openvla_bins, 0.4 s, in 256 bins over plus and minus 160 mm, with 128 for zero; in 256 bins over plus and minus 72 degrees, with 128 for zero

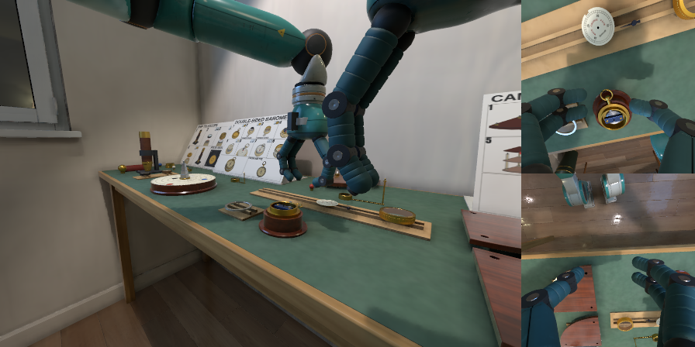R 104 2 113, 0 99 16, -74 -11 66, 63, tips 0 -40 145, 12 39 146, -12 39 147. L 86 20 380, -1 99 17, 48 15 -87, 49, tips 0 34 130, 12 -32 131, -12 -32 131. Base. Camera 154, 0 -99 -17

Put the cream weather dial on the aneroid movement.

128 128 128 128 128 128 128 128 128 128 128 128 128 128 128 128 145 130 143 128 68 117 98 128 128 128 128 128 128 128 128 128 128 128 128
